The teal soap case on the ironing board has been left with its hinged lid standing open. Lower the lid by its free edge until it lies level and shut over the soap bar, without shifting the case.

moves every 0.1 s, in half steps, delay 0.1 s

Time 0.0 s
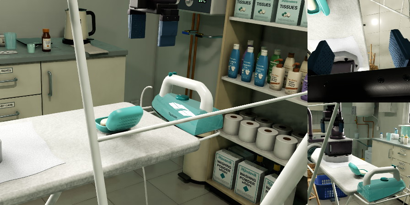C518 R498524442501600500562500421094e430448428

hold
R499502503
R499508503503500501494
R497516508505500504500
R496524513507500505493
R493534517508500507500
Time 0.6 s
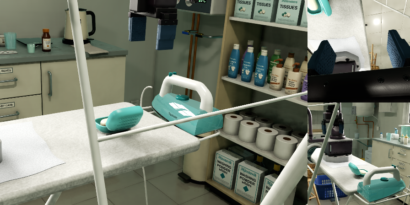C518 R498527444498600503562503421081e431449428

R490542521511500508493
R491548525512500510500
R491550530514500511491
R488554533515500512500
R488558533515500512491
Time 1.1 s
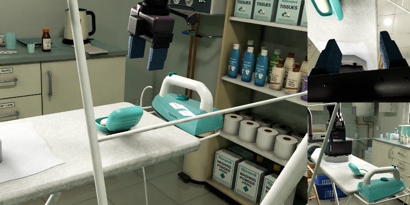C518 R495540451489598515561518423065e438454428

R488558533518500513500
R488558533518500513492
R489556531515500512500
R489556531514500511494
R488552529514500511500
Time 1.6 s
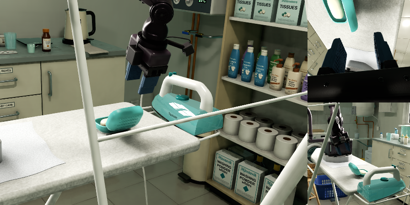C518 R491558461477592530557538427042e448463428

R489548526514500511495
R491540522512500510500
R494534519508500507500
R495526516507500505500
R497518511
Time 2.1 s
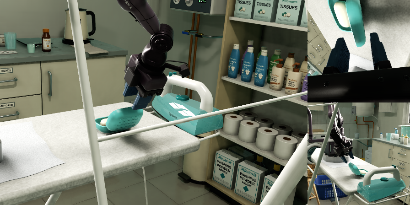C518 R490566466470587538554548431037e454472427

R500508504503500501500
hold
R500500500
hold
R500500500500500500495
R498504501
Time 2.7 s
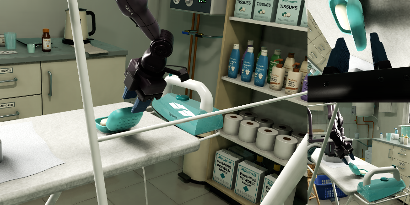C518 R489568467470587539554550432037e455473427

R496510505
R492516506
R491520509
R491524509
R489524510
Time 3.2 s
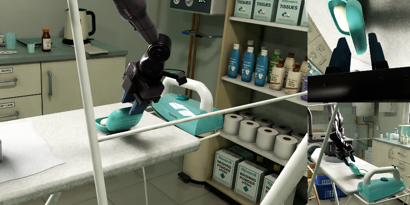C518 R488571468470587539554550432032e456475428

R490522507
R492518506
R496512505
hold
hold
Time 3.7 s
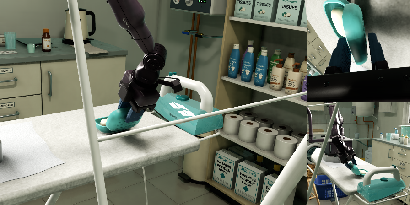C518 R486576470470587539554550432032e457477429

hold
R499500503497500499500
R497500504496500497500
R496498505495500494500
R496496505492500493500
R497494506492500493500
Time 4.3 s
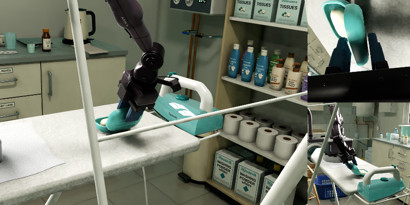C518 R485576471472589536555546430032e456475431

R497494506492500493500
R497494506489500492500
R495494507486500491500
R493494508486500489500
R491494509486500489500
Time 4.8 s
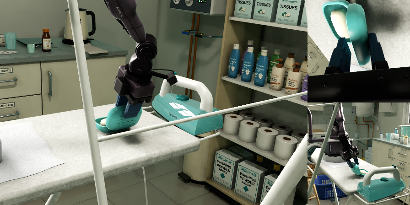C518 R484574473480595526559532426032e451470437

R490492512485500488500
R491494514484500486500
R491494514484500486500
R491496514482500487500
R490496512482500487500
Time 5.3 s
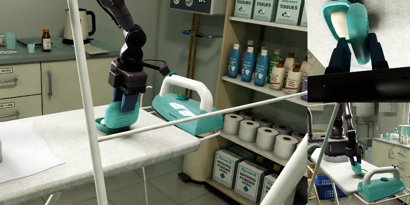C518 R482572476491599513561515422032e444466448

R489498513485500488500
R489498514485500488500
R489500514485500488500
R489500513485500488500
R489502513483500489500
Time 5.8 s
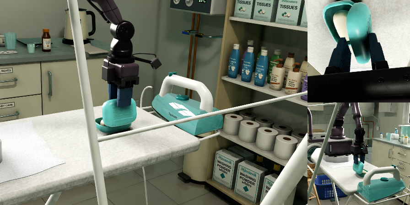C518 R479572479503600498562496422032e435465458

R489504514483500489500
R489504514485500488500
R490504512486500489500
R491504509488500490500
R493504508491500491500
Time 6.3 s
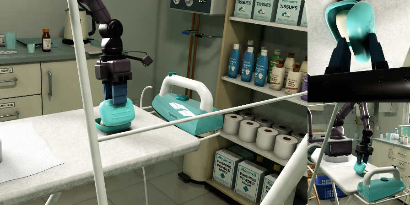C518 R476573483514598483560478423032e427468469

R495504507493500495500
R499502503496500497500
hold
R500500500
hold
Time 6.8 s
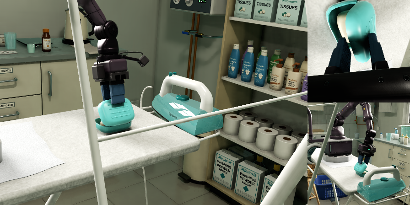C518 R475573484517596479559473424032e425469471

hold
R497500504499500498500
R496502505497500499500
R494504505496500497500
R495504507496500497500
R492506511495500496500
R490508512495500496500
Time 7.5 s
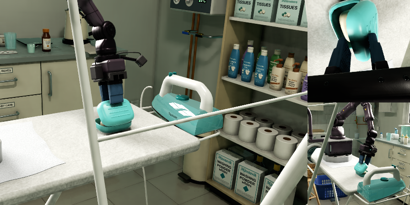C518 R474574485519595477559470425032e422471474

R490510512494500497500
R492512511494500497500
R490512512494500497500
R492512511495500496500
R493512508495500496500
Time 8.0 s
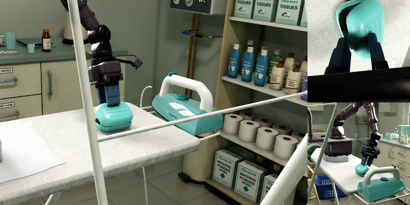C518 R471577489523593471558464427032e418475479

R493512508495500496500
R493512508496500497500
R495512507
R497510506
R497510506
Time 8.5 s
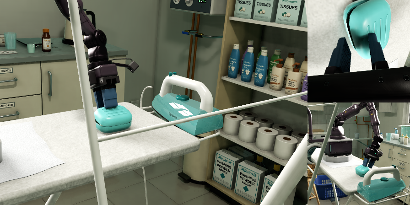C518 R470580490525592469556460428032e417478481

R496508505499500498500
R496506502
R498506501
R499506503
hold
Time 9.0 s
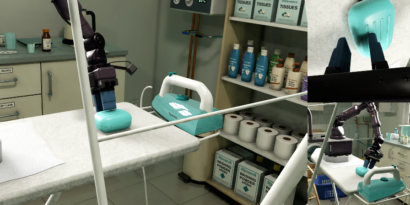C518 R469582491526591468556459428032e416480483

R500502500
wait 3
R500502500
hold
hold
R500498500
R500492500
R500482500
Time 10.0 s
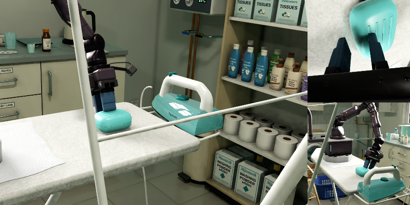C518 R469582492526591468556459428032e416479482

R500474500500500500513
R501466497504500503500
R502458495508500507527
R504452491514500513500
R507448487519500515518
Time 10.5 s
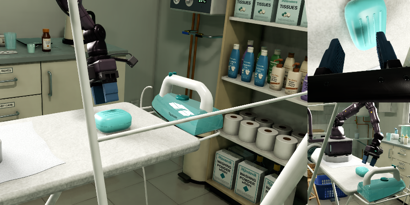C518 R469573491523593472558464426062e417470476

R508444485522500516500
R506444486520500517513
R506450486520500517500
R507456487519500515500
R506464490515500512500
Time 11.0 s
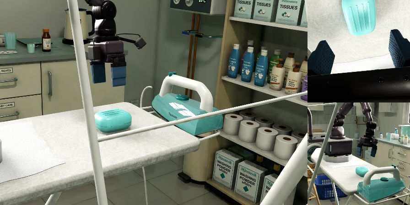C518 R471558487507600493561490422093e424458460

R503470494512500510500
R502480495508500507500
R501486497505500506500
R501494497
hold
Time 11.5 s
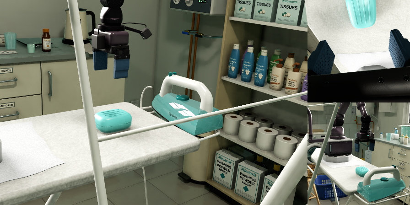C518 R472553485500600500562500421093e425455454

hold
hold
hold
hold
hold
